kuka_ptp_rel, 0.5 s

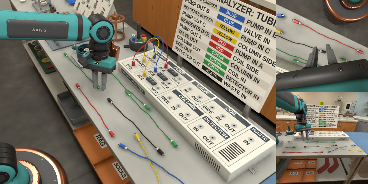R joints 16 -11 114 -7 83 -45, 487 -147 127, -15 -8 -99, -51 86 1, 24. Camera 105 -848 769, 48 59 -65, 78 -63 0

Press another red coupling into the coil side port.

PTP_REL {A1 2.39, A2 -0.28, A3 2.66, A4 -8.59, A5 -3.07, A6 -18.14}
